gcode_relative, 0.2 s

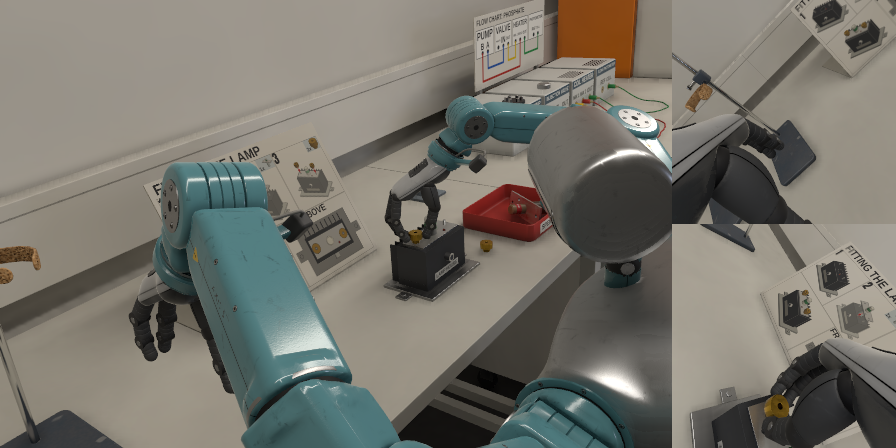R 572 -190 109, 0 -1 -100, 78 62 -1, 21, tips 14 29 124, 23 65 125, 6 64 124. L 429 398 232, 0 0 -100, -100 0 0, 96, tips 15 12 123, 21 -106 124, 4 -106 125. Base. Camera -79 705 603, 63 -67 -39, -75 -65 -10

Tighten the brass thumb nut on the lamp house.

T1 G91 G1 X0.2 Y-0.4 Z-0.2 A0.0 B0.1 C22.5 S18.5
T1 M100 (thumb) 0.8 1.2 -0.4
